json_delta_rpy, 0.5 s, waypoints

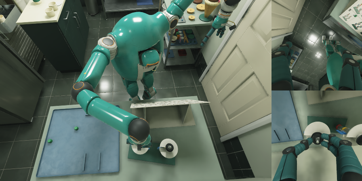R 529 -360 245, 0 0 -100, 58 82 0, 21, tips 0 -19 145, 12 20 146, -12 19 146. L 300 321 360, 0 0 -100, 0 -100 0, 126, tips 0 75 145, 12 -74 147, -12 -74 147. Base. Camera 636 -428 939, -44 26 -86, 56 83 -3

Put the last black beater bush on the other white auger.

{"right": {"position": {"x": -1.0, "y": -0.1, "z": -4.5}, "grip": 0.05, "thumb": {"thumb_x": 0.0, "thumb_y": 10.4, "thumb_z": -4.1}, "index": {"index_x": 0.0, "index_y": -9.3, "index_z": -2.9}, "middle": {"middle_x": 0.0, "middle_y": -8.0, "middle_z": -2.3}}, "left": {"position": {"x": 0.0, "y": 0.1, "z": -0.2}}, "base": {"forward": 0.1, "left": 0.0, "turn_left": 0.0}}
